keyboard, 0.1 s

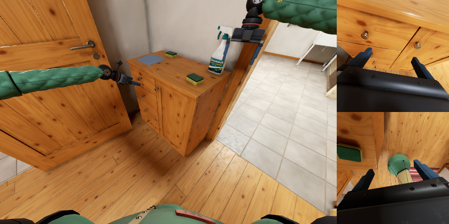R 329 196 557, -8 98 -20, 89 -2 -46, 110. L -248 415 751, 63 57 52, 65 -3 -76, 110. Camera 1225, 0 70 72, 100 0 0

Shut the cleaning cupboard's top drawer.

esc
